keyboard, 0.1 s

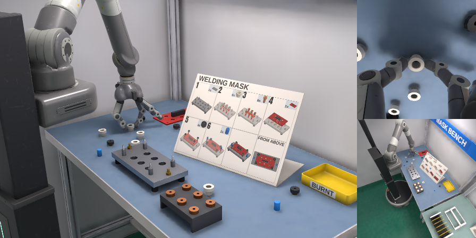R -218 652 1672, 0 100 -1, 86 1 51, 29, tips 0 -28 176, 30 125 157, 0 25 178, -30 124 157. Base. Camera 685, -1 36 93, 100 3 0

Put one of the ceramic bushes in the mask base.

> x15 thumb 0 6 -1 index 0 -3 3 middle 0 -3 -2 ring 0 -1 1
